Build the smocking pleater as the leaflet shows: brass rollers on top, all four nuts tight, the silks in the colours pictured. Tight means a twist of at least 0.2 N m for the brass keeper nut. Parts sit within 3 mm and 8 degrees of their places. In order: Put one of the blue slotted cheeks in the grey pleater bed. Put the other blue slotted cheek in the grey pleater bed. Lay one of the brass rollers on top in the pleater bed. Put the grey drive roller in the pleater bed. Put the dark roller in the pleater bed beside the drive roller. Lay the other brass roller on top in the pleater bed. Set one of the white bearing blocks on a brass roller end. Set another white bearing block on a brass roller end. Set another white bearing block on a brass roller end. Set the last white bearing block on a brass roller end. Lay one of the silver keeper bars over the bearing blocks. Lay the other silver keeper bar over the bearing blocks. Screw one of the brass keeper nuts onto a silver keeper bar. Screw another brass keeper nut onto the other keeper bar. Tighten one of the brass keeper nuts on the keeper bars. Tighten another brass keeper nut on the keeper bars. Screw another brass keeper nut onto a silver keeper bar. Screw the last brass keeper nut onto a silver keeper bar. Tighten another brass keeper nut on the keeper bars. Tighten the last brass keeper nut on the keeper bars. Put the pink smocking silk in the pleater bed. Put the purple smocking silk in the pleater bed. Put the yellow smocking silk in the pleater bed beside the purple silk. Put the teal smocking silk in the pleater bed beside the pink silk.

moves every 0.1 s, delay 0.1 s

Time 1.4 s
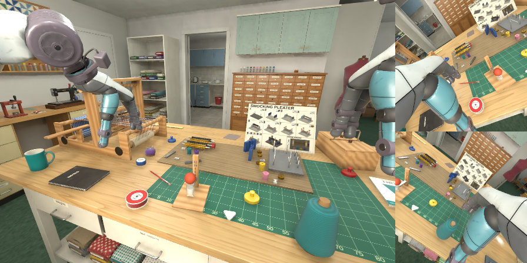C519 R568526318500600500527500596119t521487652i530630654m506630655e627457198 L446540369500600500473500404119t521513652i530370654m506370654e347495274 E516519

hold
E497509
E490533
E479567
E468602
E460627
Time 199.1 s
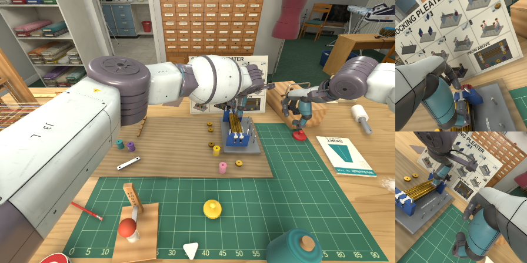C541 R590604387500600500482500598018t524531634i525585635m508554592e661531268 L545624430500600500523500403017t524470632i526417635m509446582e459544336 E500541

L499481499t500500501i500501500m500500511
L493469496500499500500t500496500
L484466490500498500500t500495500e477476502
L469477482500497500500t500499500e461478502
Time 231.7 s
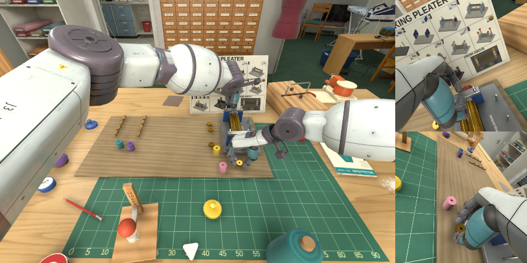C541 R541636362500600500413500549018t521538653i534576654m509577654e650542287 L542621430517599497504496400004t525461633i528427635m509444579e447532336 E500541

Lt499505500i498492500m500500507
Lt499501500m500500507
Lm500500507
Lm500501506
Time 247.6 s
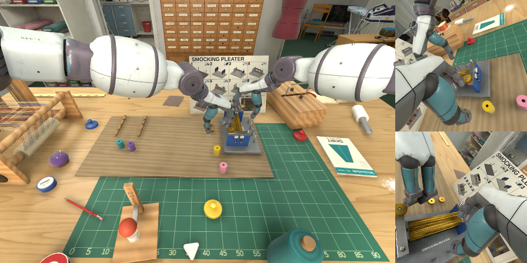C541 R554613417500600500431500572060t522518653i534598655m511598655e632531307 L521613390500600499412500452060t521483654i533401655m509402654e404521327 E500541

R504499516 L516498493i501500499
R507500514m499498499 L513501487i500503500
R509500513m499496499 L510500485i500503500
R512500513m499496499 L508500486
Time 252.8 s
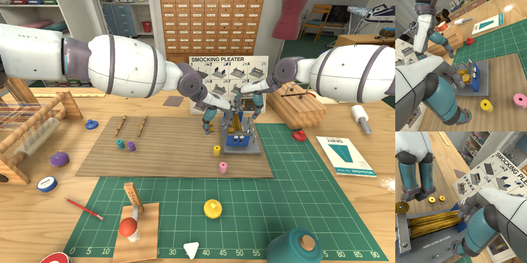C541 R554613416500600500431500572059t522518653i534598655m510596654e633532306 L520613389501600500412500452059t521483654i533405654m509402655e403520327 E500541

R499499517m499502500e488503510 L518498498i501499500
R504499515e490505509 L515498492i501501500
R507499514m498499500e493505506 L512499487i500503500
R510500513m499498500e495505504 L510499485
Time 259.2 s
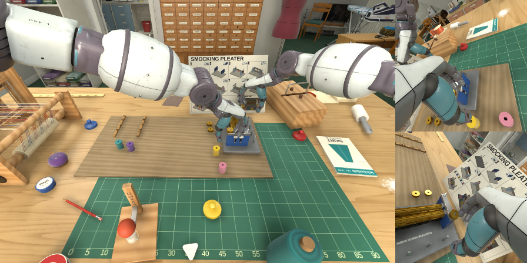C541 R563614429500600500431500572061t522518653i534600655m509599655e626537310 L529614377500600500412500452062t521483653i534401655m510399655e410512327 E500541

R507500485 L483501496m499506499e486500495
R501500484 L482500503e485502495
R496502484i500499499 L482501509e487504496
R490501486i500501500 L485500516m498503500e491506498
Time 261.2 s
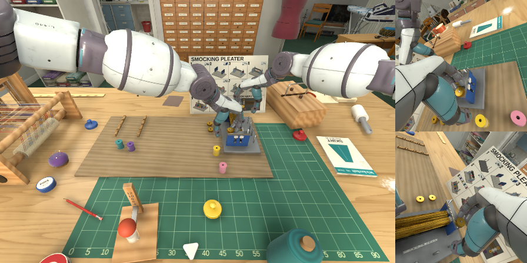C541 R557613427500600500431500572061t522518653i534599655m509600655e626535311 L530614384500600500412500452061t521483653i534401655m509401655e411514328 E500541

R517501506i500498500 L502499484
R517500500 L496500484
R515499494i500497500 L490501485m501504500
R511499488i500497500 L486500491e487494494
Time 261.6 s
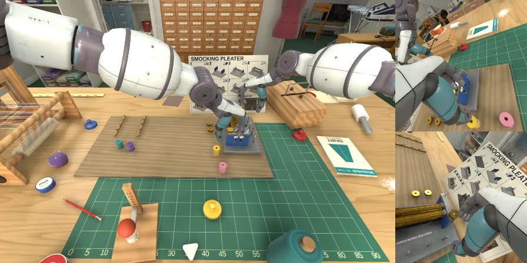C541 R563613428500600500431500572061t522518653i534599655m509599654e627537310 L530613377500600500412500452062t521483653i534401655m509398655e410511327 E500541

R507500485 L483500496m500506499e487495494
R501501484 L482500503m499506499
R495501484e509493491 L482500509m498506499
R490501486 L484501515
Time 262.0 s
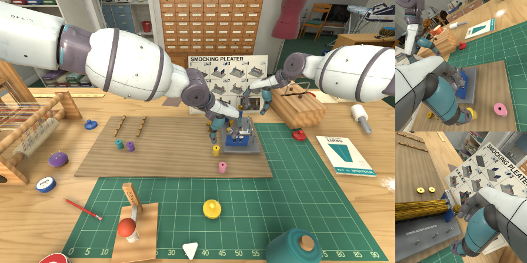C541 R566613423500600500431500573059t522518653i533596655m509599654e632537307 L524613376500600500412500453059t521483653i534401655m511404654e405510326 E500541

R488500488i501502500 L488502518m498499500
R488502488 L491503518m499497500
R487500489i500502500 L493500517m500496501
R485501490m501503501 L495499517
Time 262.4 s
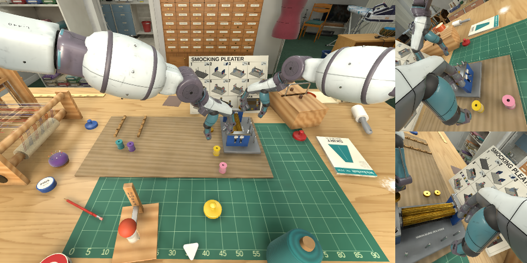C541 R562613418500600500431500573058t522518653i534597655m508596654e634535304 L520614382500600500412500452057t521483653i534405655m509404654e402513325 E500541

R483501494 L498500519i499495500
R482503501m501505501e492495507 L504501519i499494500m500499500
R483503507m501505501e488497511 L509502517i500493500e513503506
R488503513m500507502e487500512 L515501511i500491500e516499506
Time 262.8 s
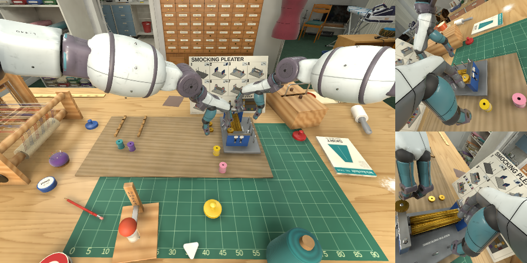C541 R556613416500600500431500573058t522518653i534598655m509594653e634533305 L519614388500600500412500452058t521483654i533406654m509402655e403517326 E500541

R494501517 L519500505i501492500e517498506
R500500518m499504501 L518500498e513497504
R504498517 L517498492e511493502
R509500514m499499500 L512499488i500502500e509491501
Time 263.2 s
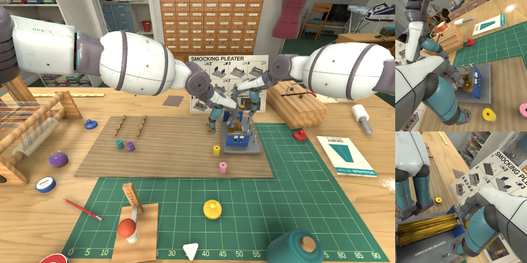C541 R553613421500600500431500572062t522518653i534598655m510602656e628533309 L526613389500600500412500452062t521483654i533398654m509402655e408517328 E500541

R510501512m499498499 L509500487i500503500
R508500508m499497499 L505500491i500503500
Rm500497499 Li500502500
hold
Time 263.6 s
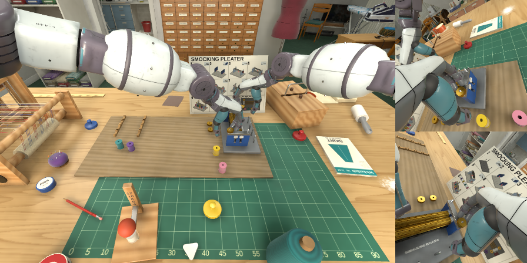C541 R556613426500600500431500572061t522518653i534599655m508600655e626535311 L529613385500600500412500452061t521483653i533401654m509402655e411514328 E500541

hold
R497501502500507500500t500501500i500498500m500498500 L503501502500493500500t500498500i500501500m500502500
R495501505500515500500t500505500i500495500m500495500 L506501503500485500500t500495500i500505500m500505500
R493500506500519500500t500508500i500492500m500492500 L508500504500481500500t500492500i500508500m500509500e518480500
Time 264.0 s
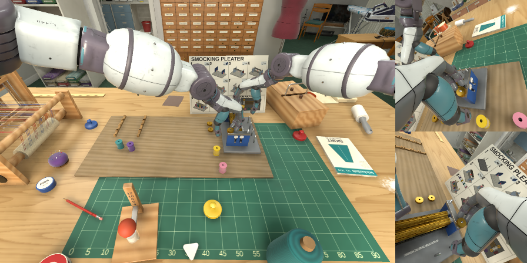C541 R555614426500600499436500576059t522518653i534597655m509598654e627535311 L530614386500600500415500447059t521482653i533402654m509403655e412513328 E500541

R494501506501519500500t500511500i500490500m500490500 L508501504500481500500t500490500i500511500m500510500e512495502
R493502506501519500500t500509500i500495500m500495500 L507502503500481500500t500491500i500505500m500505500e509502503
R493501506500518500500t500503500i500495500m500495500 L506501504501479500500t500496500i500504500m500504500e509503503
R496503503500513499500t500499500i500499500m501500500 L504501502501471501500t500501500i501500500m500501500e504521506
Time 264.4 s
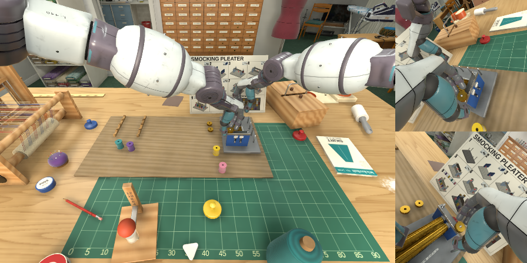C541 R553614429499600500458500591039t522529653i534588655m509589654e623527312 L532614387501600499433500426039t521471654i533412654m509412655e418508329 E500541

R499505501500507499500t500505499i500496499m500496499 L502501501500461501500t500495499i500504500m500504499e504535509
Rt500502500i500498500m500498500 L501501500500454500500t500498500i500502500m500501500
R501502500500502500500t500506499i500497499m500497499 L501500501501452501500t500494499m500503499
Rt500499500i500501500m500500501 L501500500501452502500t500501500m500499500e543501508
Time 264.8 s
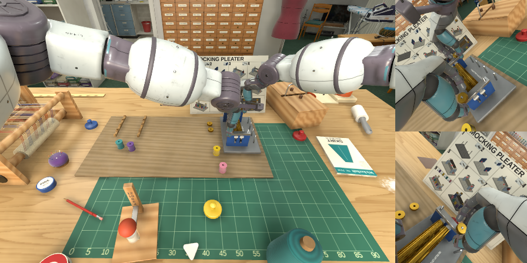C541 R552616429500600499467501594033t522531653i534585654m509585654e621525314 L533614388502600499481499402033t521469653i534414654m509415654e421518332 E500541

Ri500501500 L501500499501453502500t500501500
R500500500 L501503499500464502500e538503505
L500505499500478502500
L499505500500488502500
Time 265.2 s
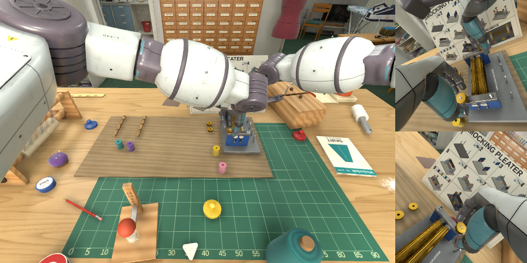C541 R552615430500600500468500595034t522531653i534585654m509586655e620524314 L533614388501600500537499407034t521469653i534414654m509414654e436520334 E500541

L499502499500493501500
hold
hold
hold
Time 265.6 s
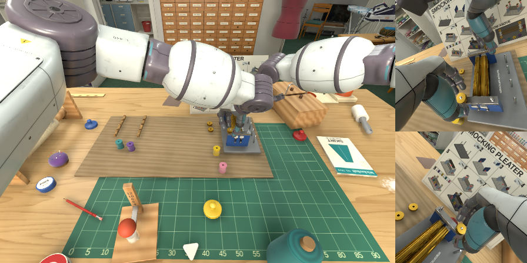C541 R552615430500600500468500595034t522531653i534585654m509586655e621524314 L533615388501600500545500410034t521469653i534414654m509414654e440521335 E500541

Rt500502500i500498500m500496499 Lt500497500i500503500m500502500
Rt500504500i500496500m500494499 Lt500495500i500505500m500504500
hold
Rt500503500i500496500m500495500 Lt500496500i500505500m500504500
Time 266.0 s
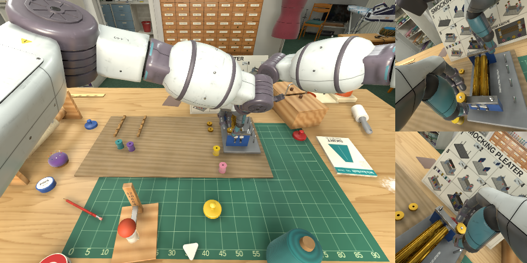C541 R552615430500600500468500595028t522533653i534583654m509581654e621524314 L533615388500600500544500410028t521466653i534418655m509417654e440521335 E500541

Rt500503500i500496500m500496500 Lt500501500i500505500m500504500
Ri500496500m500496500 Li500505500m500504500
Rt499503500i500496500m500496500 Li500505500m500504500
Rt499499500i500496500m500496500 Li500505500m500504500
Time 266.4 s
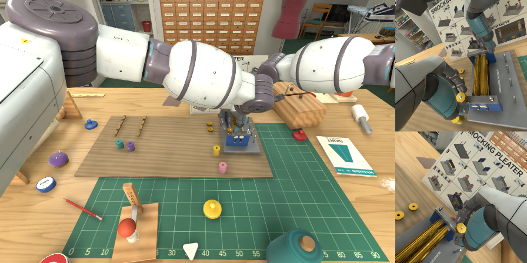C541 R552615430500600500468500595021t522536653i534578654m509576654e621524314 L533615388500600500544500410023t521466653i534424655m509422654e440521335 E500541

Ri500496500m500499500 Li500505500m500504500
Rt500504499i500499499m500499499 Li500501500m500504500
Rt501516496i499495498m500494497 Li500499500m500504500
Rt503526492i498491496m499490495 Lt500495499i499503499m500501499
Rt502520494i498492498m499492497 Lt501485497i499508498m500505498
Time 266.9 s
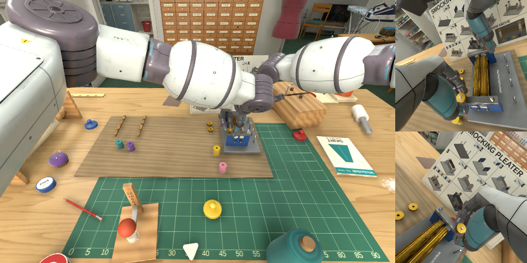C541 R552615429500600500468500595018t521537653i534576654m509574654e621524314 L533615388500600500544500410020t521467653i534426655m509426655e440521335 E500541

Rt502520494i498491498m499491497 Lt502481495i498511496m500507496
R500499501500504500500t502523493i498490497m500491496 L500500500500504500500t502481495i498511496m499509496
R500500501500513500500t503525491i498488496m500490495e492486503 L500500500500513500500i498511496
R500500500500521500500t502523492i499490496m500491496 L500500500500521500500
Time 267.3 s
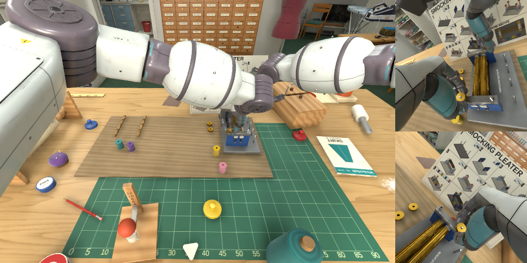C541 R552615429500600500470500595015t522538653i533575654m509573654e620524314 L533615388500600500543500410015t521463653i534428655m509426654e440521335 E500541

R499499500500525499500t502526491i498489496m499490496 L499500500500525500500e478495497
R499500501500526499500t503527491i498488496e493504505 L499500500500525500500t502481494m500509496
R500500501500525499500m499489495 L499500500500525499500t502478493i497512496m500510496
R500500501500525500500 L500500500500525499500t502475492i497514495m500511495
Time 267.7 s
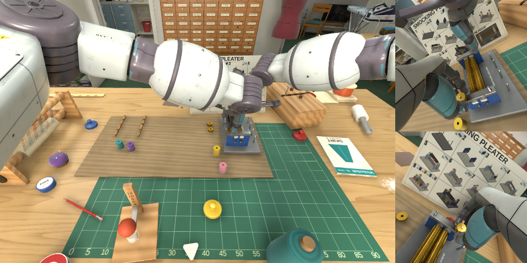C541 R552615429500600500501500600015t521539653i533575654m508573654e617520316 L533615388500600500513500401014t522463653i534428655m508427654e432519334 E500541

R500500501500525499500 L499500501500525499500t502474491i497515494e477500496
R499500501500526499500 L499500501500525499500
R500500501500525499500 L500500501500525499500t501474491
R500500501500525499500e477498512 L500500501500525499500e482499496
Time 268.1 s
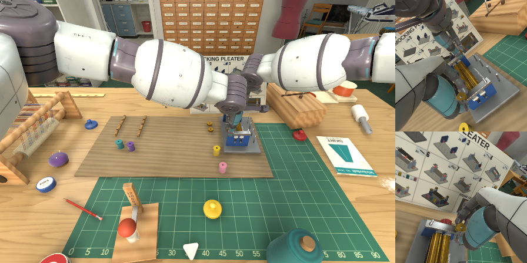C541 R552615429499600500535501594014t521539653i534575654m508573653e612521319 L533615388500600500478500402014t523462653i535428655m509427654e423519332 E500541

R500500501500525499500 L500500501500525500500
R500499501500521499500t503526491i498488496m500490496 L500500500500521500500t499474491i496518494m499509497
R500500501500512499500 L500500500499512499500
Lt495473490i497521492m500506497
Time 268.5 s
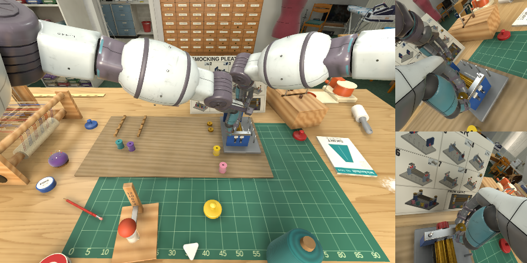C541 R553615429499600500563500578012t521540652i534573654m508571653e605521323 L533615388500600501448501414012t527461653i534426655m508432652e417519331 E500541

R500500501
Lt493474490i498519493m500505497
hold
Rt504529490m499488495
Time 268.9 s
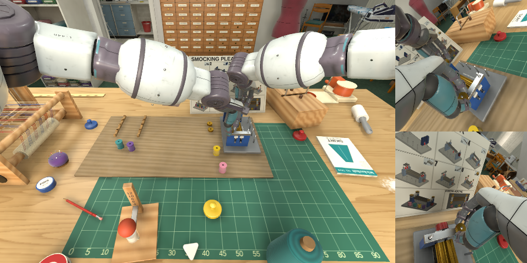C541 R553615429500600500566500575013t521539653i534574654m509572654e603521324 L533615388501600501446501416013t528462653i534426656m509432653e416519331 E500541

Lt491473490m500505498
hold
hold
Rt503523492i498489496m500490496 L501501498t496479493i497515494m500504498
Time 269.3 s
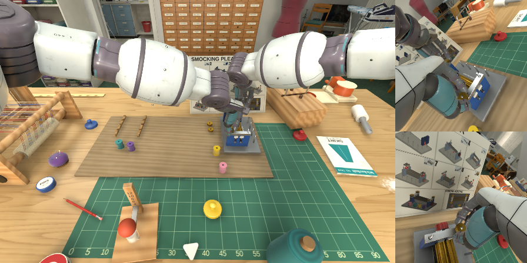C541 R552615429500600500566500575013t521539653i534574654m508572654e603521324 L533615388501600501446501416014t527463653i534426656m508431653e416519331 E500541

R499500501500499500500t501509498i499496499m500496499 L500501498499501501500t497492498i499506498m500502499
R499498501500493500500t500499500i500501500m500501500 L500499498499495500500t501500500i501500500m500501500
R499496501500484500500e512497494 L500497499499486500500t500501500i501500500m500500499
R500497500500474500500i500501500e521496488 L501498499499475500500t500501500i500499500m500500499e516498504
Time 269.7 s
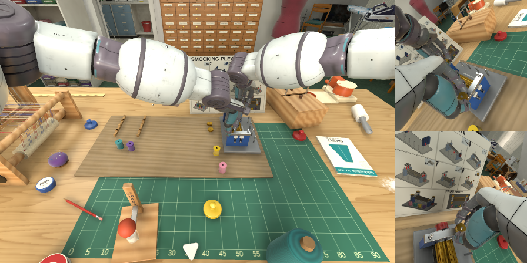C541 R552615429500600500563500577016t521538653i535575654m508573654e604521323 L533615388500600501449501414015t527463653i535425656m508430654e416519330 E500541

R500497500500467501500t500500499i500501500m500500499 L501498499499467500500t500501500i499499500m500500499
R501499499500463501500t500499499i500503500m500502499e529503484 L501499499500463501500t500502500i499497500m500498500e530497506
R500500500500462501500t500495499i500506500m500507499 L501499500500462501500t499506500i499493499m500493500
R500500500500463501500t500492500i500508500m501512500 L501499500500463501500t497509500i499487499m500487500e538499506
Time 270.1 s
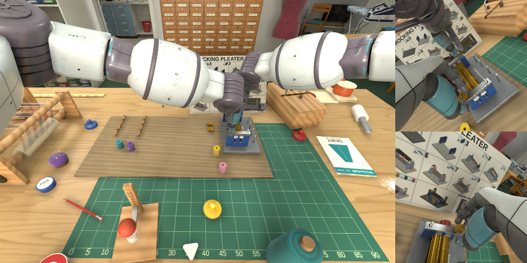C541 R552614429501600499526500596020t521536653i534576654m508576654e613521318 L533614388501600500487500401020t526465653i535423656m508427654e423519332 E500541

R500501499500465502500i499507500 L500501500500465501500t496506500i499492499m500486500
R500502500500472502500t501498500m501504500e513509493 L499502500500472502500t496501500i500497499m500493501
R501505501500481501500t501501500 L500505500500480502500t498498500m500499501
R500504501500489501500 L500504500500487501500t499497500i500502500
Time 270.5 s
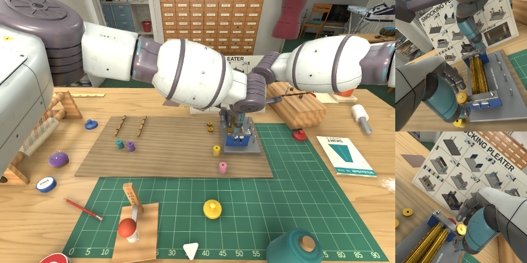C541 R552614429501600500480500598036t521529653i534585654m509587654e620524314 L533614387501600500532499405039t523472653i533413655m508413654e435520334 E500541

R500502500500493501500 L499502500500492501500
Le507497500
L500499500
hold
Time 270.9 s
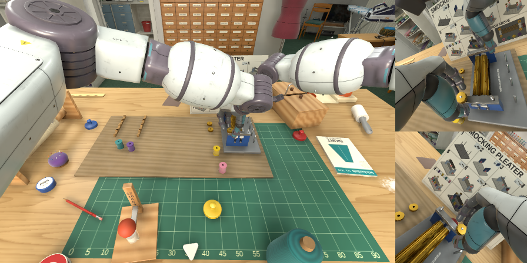C541 R552615429500600500468500595035t521530653i533585654m509586654e621526314 L533615387500600500544499410035t522470653i534415655m508414655e440521335 E500541

L500500500t499499500i500502500m501501500
Rt500503500i500496500m500497500 Lt499495500i500506500m501505500
Rm500496500 Lm500505500
Rt500504500i500496500 Lt500495500i500506500m500506500
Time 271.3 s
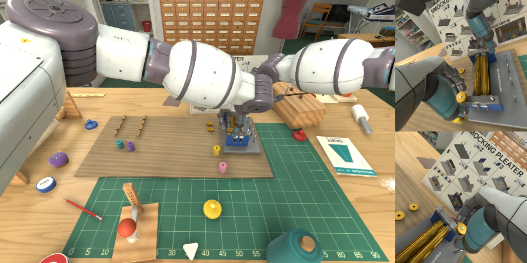C541 R552615429500600500468500595032t522532653i534583654m509584654e621526314 L533615388500600500544500410029t521467653i534419655m509417655e440521335 E500541

Ri500496500m500496500 Lt500495500i500506500m500506500
Rt500503500i500496500m500496500 Lt500500499i500506500m500506500
Ri500496500 Lt500501500i500506500m500506500
Rt500503500i500496500m500496500 Li500501500m500506500
